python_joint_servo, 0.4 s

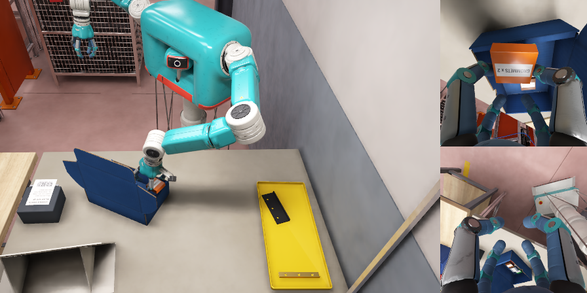R joints 53 103 -39 141 103 -83 -63, 296 -354 328, 13 0 -99, -49 87 -7, 39, tips 0 -26 123, 27 0 123, 0 26 123, -26 0 123. L joints 74 63 -92 105 -88 51 111, 439 234 137, 4 -25 -97, 55 81 -19, 50, tips 0 38 123, 38 0 123, 0 -25 121, -25 0 121. Torso joints 597. Base. Camera 858 902 1061, -55 -46 -70, -69 72 7
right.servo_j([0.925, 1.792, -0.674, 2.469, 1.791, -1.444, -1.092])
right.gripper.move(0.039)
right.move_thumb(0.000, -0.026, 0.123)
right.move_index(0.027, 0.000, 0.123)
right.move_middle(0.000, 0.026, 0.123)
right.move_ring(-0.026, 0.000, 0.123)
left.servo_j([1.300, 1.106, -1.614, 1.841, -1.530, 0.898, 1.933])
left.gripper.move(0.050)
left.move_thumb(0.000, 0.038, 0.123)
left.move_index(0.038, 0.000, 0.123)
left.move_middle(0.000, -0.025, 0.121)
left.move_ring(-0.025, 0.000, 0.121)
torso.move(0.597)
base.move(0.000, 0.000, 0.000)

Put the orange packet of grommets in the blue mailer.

right.servo_j([0.930, 1.793, -0.670, 2.466, 1.800, -1.449, -1.094])
right.move_index(0.026, 0.000, 0.123)
left.servo_j([1.265, 0.934, -1.653, 1.660, -1.615, 0.824, 2.114])
left.gripper.move(0.053)
left.move_thumb(0.000, 0.034, 0.122)
left.move_index(0.034, -0.001, 0.122)
left.move_middle(0.000, -0.033, 0.122)
left.move_ring(-0.033, 0.000, 0.122)
torso.move(0.595)
